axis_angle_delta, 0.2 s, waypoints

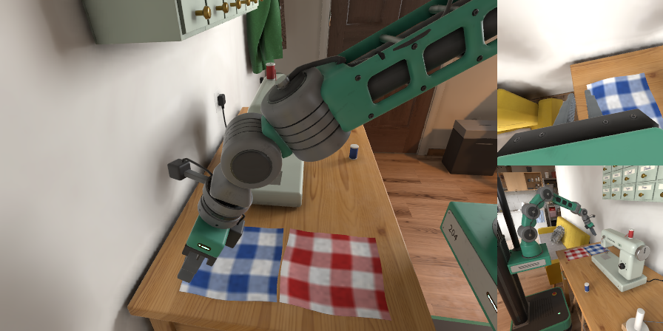R 674 142 111, 46 1 -89, 3 -100 0, 24. Camera 487 441 511, 19 -83 -52, -98 -19 -6

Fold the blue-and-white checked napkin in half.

position: 3.3 -2.1 -3.0; rotation: 0.13 -0.99 0.00 3.9
